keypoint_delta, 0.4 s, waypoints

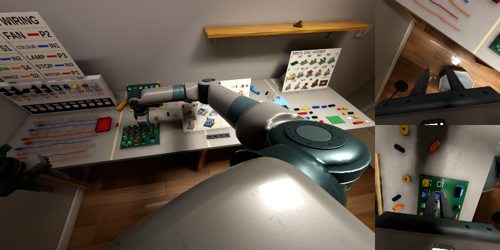R -239 660 443, 0 100 0, 14 0 -99, 14. L -541 569 110, 0 100 0, 66 0 75, 50. Base. Head -33 54. Camera 695, 0 81 59, 100 0 0

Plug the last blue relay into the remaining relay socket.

R501512499500501486496501514 L500500500500500500499500501 B500500500
